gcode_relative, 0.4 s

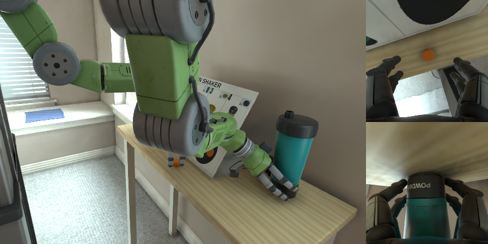R 551 -146 29, 61 -50 -61, 64 77 0, 74, tips 18 -48 147, 18 42 146, -18 42 147, -18 -44 147. L 348 139 48, 0 0 -100, -37 -93 0, 108, tips 18 62 146, 18 -62 147, -18 -62 147, -18 62 147. Base. Camera -41 -446 420, 55 76 -35, 82 -57 5

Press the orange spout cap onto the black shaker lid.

T1 G91 G1 X0.0 Y0.0 Z0.0 A0.0 B0.0 C0.0 S71.7
T2 G91 G1 X-0.5 Y-2.3 Z-10.3 A0.0 B0.0 C0.5 S79.5
T2 M100 (thumb) 0.0 -9.8 0.0
T2 M100 (index) 0.0 15.7 0.0
T2 M100 (middle) 0.0 16.1 0.0
T2 M100 (ring) 0.0 -16.7 0.0
